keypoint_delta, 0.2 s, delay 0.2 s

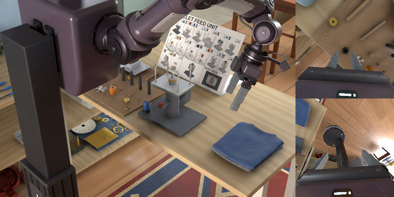R 232 704 1070, -38 92 -13, -6 -16 -98, 110. L -304 1088 1867, 1 100 0, 100 -1 0, 40. Base. Camera 1914, -1 55 84, 100 1 0

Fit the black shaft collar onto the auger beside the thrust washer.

R500500500501500501501501501 L503500501500500500500500500 B500500500
